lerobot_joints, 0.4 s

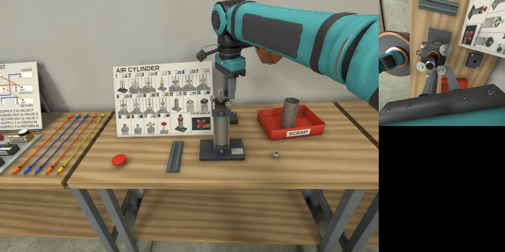R joints -11 -5 93 0 92 92, 598 105 225, 0 0 -100, 99 15 0, 22. Base. Camera -18 317 539, 83 -10 -56, -17 -98 -9
{"j1.pos": -11.1, "j2.pos": -4.5, "j3.pos": 92.5, "j4.pos": 0.0, "j5.pos": 91.8, "j6.pos": 92.2, "grip.pos": 20, "forward.pos": 0.0, "left.pos": 0.0, "turn_left.pos": 0.0}

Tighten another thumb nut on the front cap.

{"j1.pos": -11.2, "j2.pos": -4.6, "j3.pos": 92.6, "j4.pos": -0.1, "j5.pos": 91.8, "j6.pos": 107.5, "grip.pos": 29, "forward.pos": 0.1, "left.pos": 0.0, "turn_left.pos": 0.0}
